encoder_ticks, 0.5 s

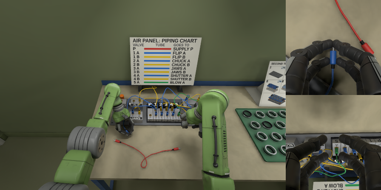R joints 5 -39 91 69 49 -130 -48, 488 -228 160, 31 1 -95, 0 100 1, 19, tips 18 -18 146, 18 18 146, -18 17 147, -18 -17 147. L joints -4 24 49 12 71 -138 2, 516 88 24, -41 -27 -87, -55 84 0, 0, tips 18 5 146, 18 -8 146, -18 -13 146, -18 12 146. Torso joints 773. Base. Head 0 46. Camera 114 -1 741, 70 0 -72, 0 -100 0
2110,1608,3082,2833,2604,574,1501,19,18,-18,146,18,18,146,-18,17,147,-18,-17,147,1998,2320,2602,2183,2851,483,2067,0,18,5,146,18,-8,146,-18,-13,146,-18,12,146,773,0,0,2048,2048,2568

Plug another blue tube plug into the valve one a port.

2110,1607,3082,2834,2604,574,1501,19,18,-17,146,18,17,146,-18,17,147,-18,-18,147,2052,2350,2584,2115,2924,527,2132,0,18,0,145,18,-2,144,-18,-7,144,-18,6,144,773,0,0,2048,2048,2569
